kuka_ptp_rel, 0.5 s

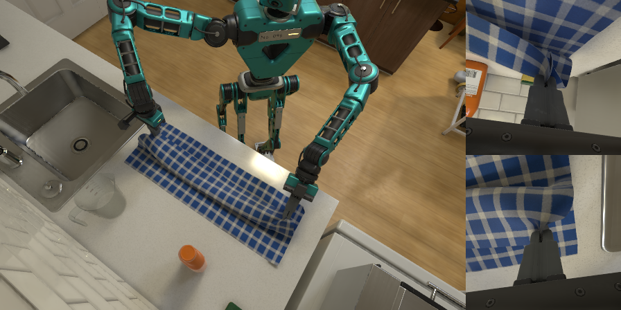R joints 32 109 -42 112 103 -77 -126, 302 -490 79, 0 0 -100, -71 -70 0, 2. L joints 95 -1 -115 52 -94 24 -151, 684 -99 80, 63 -47 -62, 60 80 0, 2. Torso joints 210. Camera 865 -345 933, -44 12 -89, 19 98 4

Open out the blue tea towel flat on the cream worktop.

R: PTP_REL {A1 -0.76, A2 1.31, A3 -7.42, A4 5.43, A5 6.40, A6 2.81, A7 0.91}
R: GRIP(0.0)
L: PTP_REL {A1 -0.23, A2 4.39, A3 1.27, A4 5.40, A5 7.46, A6 9.15, A7 -9.06}
L: GRIP(0.0)
